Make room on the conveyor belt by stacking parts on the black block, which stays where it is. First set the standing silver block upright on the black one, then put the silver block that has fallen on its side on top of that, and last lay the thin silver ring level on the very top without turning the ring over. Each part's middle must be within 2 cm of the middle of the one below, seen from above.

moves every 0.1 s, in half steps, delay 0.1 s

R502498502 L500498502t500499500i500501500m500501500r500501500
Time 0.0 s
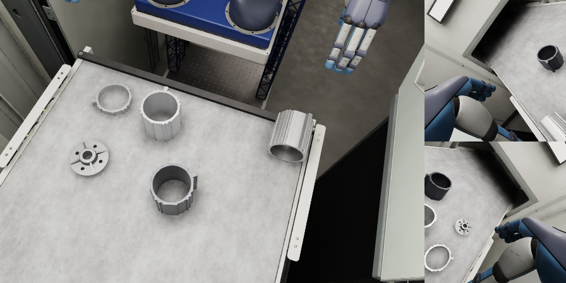C565 R445608381500600500468500405080t513490603i518589604m503590605r489590602e481551481 L556598340500600500532500595080t513510603i518411604m503411605r489410602e542549441

L487508505500504502500t500489501i500512501m500512500r500512500
L465526509497512504500i500514501
L447540512495522503500t500486501i500513501m500512500r500512500
L434550513495528505500t500488500i500511500m500512500r500512500
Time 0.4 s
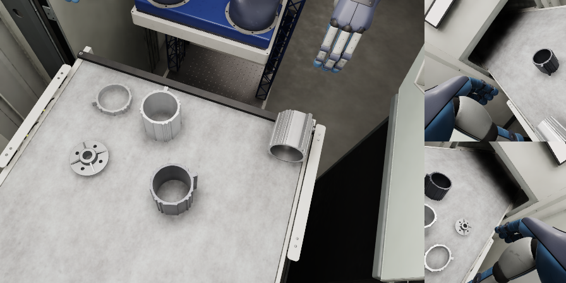C565 R446608381500600500468500405080t513490603i518589604m503590605r489590602e481551481 L551602341498600499538501592066t513501604i518423605m503421605r489421602e541549442

L430554514494532507500t500488500i500511500m500512500r500512500
L430554514494534509500t500499500i500499500m500502500r500506500
L434550513494536509500t500489499i500505499m500503499r500506500
L438548512494536509500t500496500i500503500m500504500
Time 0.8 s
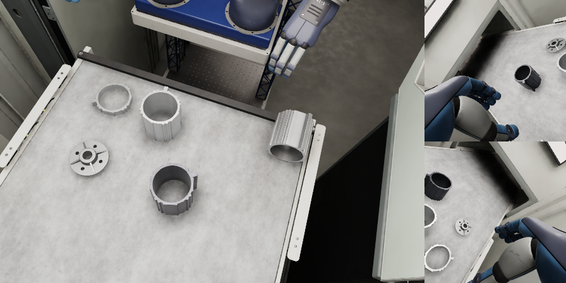C565 R446608381500600500468500405080t513490603i518589604m503590605r489590602e481551481 L535614344493600496559507580048t513491605i518431606m503430605r490432602e542549442

L440546512494536509500i500504500m500505500
L440546512494536509500t500499500i500501500m500501500
L441544510494536509500t501486497i500509498m500503499
L441544510494536509500t500499500i500502500m500501500
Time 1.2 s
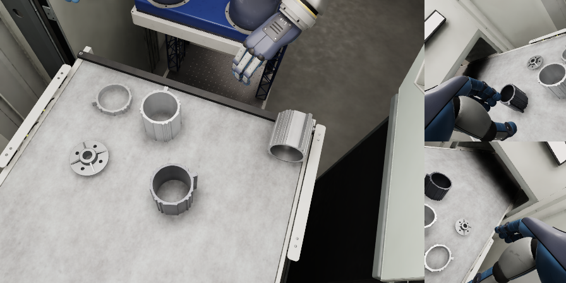C565 R446608381500600500468500405080t513490603i518589604m503590605r489590602e481551481 L522624346485599495578515561038t513485604i518435605m503434605r490435602e542549436

L440546512494536507500t500502500i500499500
L440546512494536507500
L439548510494536509500i500498500
L436552512494536509500
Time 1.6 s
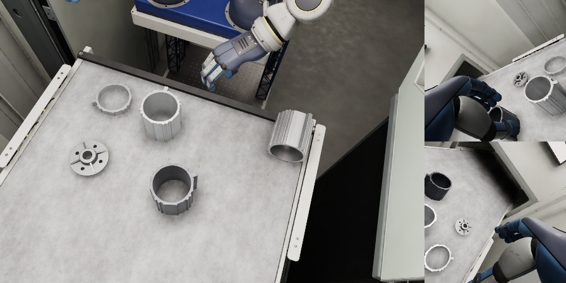C565 R446608381500600500468500405080t513490603i518589604m503590605r489590602e481551481 L510633347479598496589521540035t513484604i518436605m503435605r490435602e540550425

L438556512492534509500
L438560512494532509500
L447562510494530507500
L458562508495524505500
